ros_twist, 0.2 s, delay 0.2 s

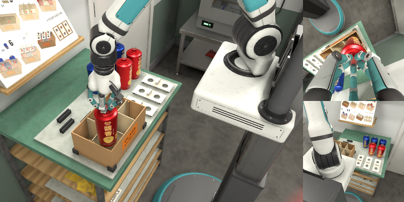R 434 276 313, 2 1 -100, 100 8 2, 18, tips 0 -17 145, 16 -6 146, 10 14 147, -10 13 146, -15 -5 146. Base. Camera 42 810 967, 28 -67 -69, -89 -44 6

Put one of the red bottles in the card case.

twist: {linear: {x: 0.001, y: 0.001, z: -0.181}, angular: {x: 0.00, y: 0.00, z: 0.00}}
gripper: {position: 0.024}
thumb: {thumb_x: 0.000, thumb_y: 0.000, thumb_z: 0.000}
index: {index_x: 0.000, index_y: 0.000, index_z: 0.000}
middle: {middle_x: 0.000, middle_y: 0.000, middle_z: 0.000}
ring: {ring_x: 0.000, ring_y: 0.000, ring_z: 0.000}
little: {little_x: 0.000, little_y: 0.000, little_z: 0.000}
cmd_vel: {linear: {x: 0.000, y: 0.000}, angular: {z: 0.00}}
